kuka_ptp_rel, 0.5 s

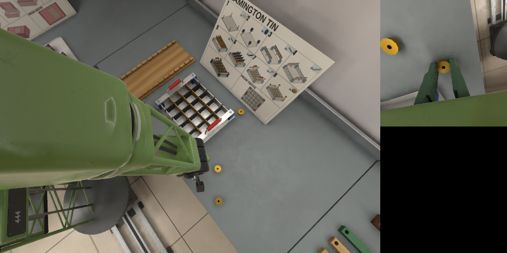R joints 6 50 116 1 13 -111, 766 -74 861, 0 0 -100, -97 -24 0, 24. Torso joints 755. Base. Camera 781 -144 1556, 3 32 -95, 95 -30 -7

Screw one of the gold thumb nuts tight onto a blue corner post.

PTP_REL {A1 0.02, A2 -2.02, A3 0.13, A4 -0.21, A5 1.85, A6 -3.88}
GRIP(14.8)
